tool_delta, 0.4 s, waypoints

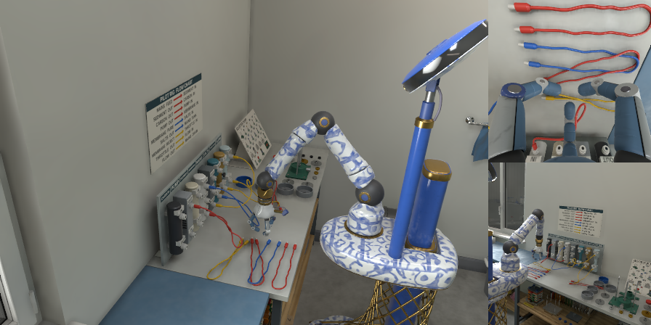R 107 1028 1481, 0 100 0, -71 0 -70, 29, tips 0 -23 133, 19 12 133, -20 12 133. Base. Camera 1158, 1 43 90, 100 -2 0

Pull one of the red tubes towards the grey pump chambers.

R500500500500500500499t500499500i500500500m500500500 B498592502
